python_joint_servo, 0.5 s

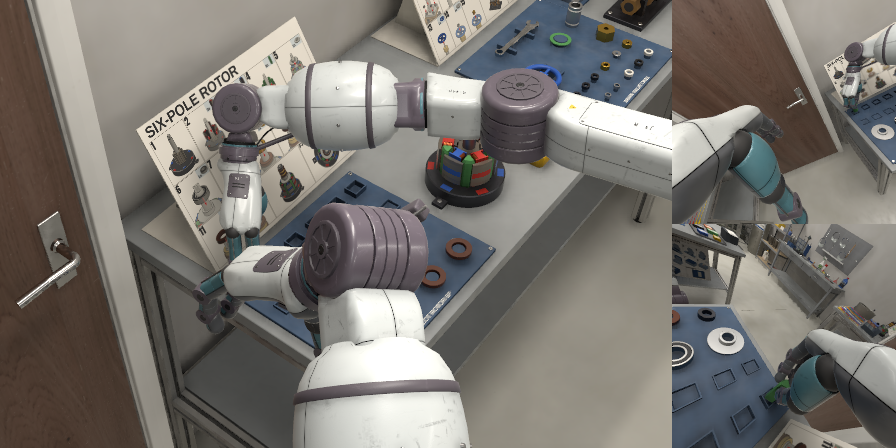R joints 110 9 -90 35 124 -85 -92, 889 9 75, 0 0 -100, -41 91 0, 5, tips 22 46 153, 34 74 154, 9 70 154. L joints 122 75 -58 122 -96 95 -135, 586 357 437, 0 0 -100, -100 0 0, 119, tips 21 14 152, 30 -130 154, 6 -130 154. Torso joints 449. Camera 219 851 1242, 36 -60 -72, -86 -51 0
right.servo_j([1.921, 0.152, -1.567, 0.602, 2.170, -1.475, -1.601])
right.gripper.move(0.005)
right.move_thumb(0.022, 0.046, 0.153)
right.move_index(0.034, 0.074, 0.154)
right.move_middle(0.009, 0.070, 0.154)
left.servo_j([2.130, 1.301, -1.019, 2.133, -1.676, 1.664, -2.354])
left.gripper.move(0.119)
left.move_thumb(0.021, 0.014, 0.152)
left.move_index(0.030, -0.130, 0.154)
left.move_middle(0.006, -0.130, 0.154)
torso.move(0.449)

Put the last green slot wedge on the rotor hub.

right.servo_j([2.046, 0.296, -1.591, 0.871, 2.198, -1.333, -1.239])
right.gripper.move(0.000)
right.move_thumb(0.023, 0.057, 0.149)
right.move_index(0.033, 0.067, 0.152)
right.move_middle(0.008, 0.065, 0.152)
left.servo_j([2.126, 1.301, -1.022, 2.135, -1.679, 1.662, -2.351])
torso.move(0.451)
